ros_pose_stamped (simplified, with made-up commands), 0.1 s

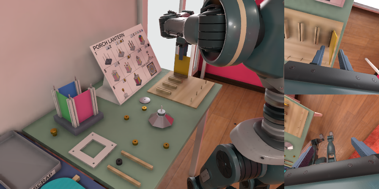R 357 -215 383, 0 0 -100, 0 -100 0, 110. L 608 111 125, 0 0 -100, 75 -67 0, 39. Base. Camera -458 493 614, 82 -12 -55, -15 -99 0
right_pose: {position: {x: 0.3570, y: -0.2147, z: 0.3831}, orientation: {x: -1.000, y: 0.000, z: 0.000, w: 0.000}}
right_gripper: {position: 0.1100}
left_pose: {position: {x: 0.6081, y: 0.1108, z: 0.1253}, orientation: {x: 0.913, y: 0.409, z: 0.001, w: 0.001}}
left_gripper: {position: 0.0394}
base: {forward: 0.0000, left: 0.0000, turn_left: 0.000}

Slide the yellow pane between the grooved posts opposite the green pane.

right_pose: {position: {x: 0.3571, y: -0.2146, z: 0.3831}, orientation: {x: -1.000, y: 0.000, z: 0.000, w: 0.000}}
left_pose: {position: {x: 0.6071, y: 0.1109, z: 0.1173}, orientation: {x: 0.911, y: 0.413, z: 0.001, w: 0.001}}
left_gripper: {position: 0.0354}
base: {forward: 0.0000, left: 0.0001, turn_left: 0.000}
